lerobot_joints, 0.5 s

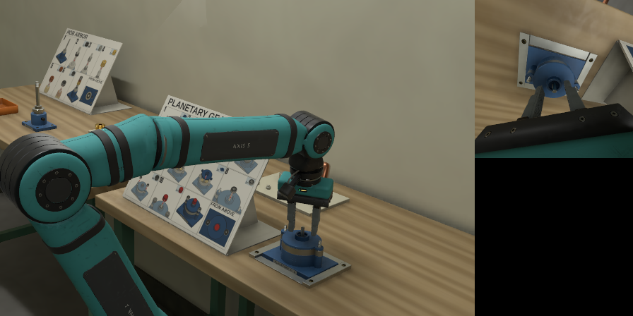R joints 66 -32 127 5 78 -36, 200 -268 88, 12 -7 -99, 51 86 0, 40. Base. Camera -1027 165 696, 92 -21 -33, -20 -98 5
{"j1.pos": 66.0, "j2.pos": -31.7, "j3.pos": 127.5, "j4.pos": 4.7, "j5.pos": 77.7, "j6.pos": -36.4, "grip.pos": 36, "forward.pos": 0.0, "left.pos": 0.0, "turn_left.pos": 0.0}

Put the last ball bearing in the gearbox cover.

{"j1.pos": 60.3, "j2.pos": -26.6, "j3.pos": 120.7, "j4.pos": 3.6, "j5.pos": 74.8, "j6.pos": -28.9, "grip.pos": 36, "forward.pos": 0.0, "left.pos": -0.2, "turn_left.pos": 0.0}
